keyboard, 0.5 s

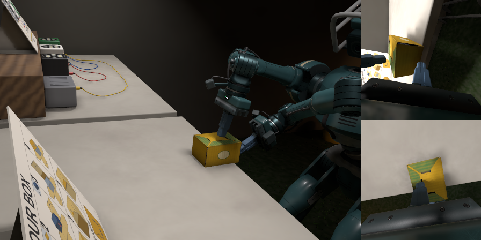R 158 378 910, -20 98 -9, -41 0 91, 0. L 233 456 964, -78 53 -34, 48 85 21, 0. Base. Camera 474, 3 36 93, 100 -9 0

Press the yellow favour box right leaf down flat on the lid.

R> d1 r5 w5
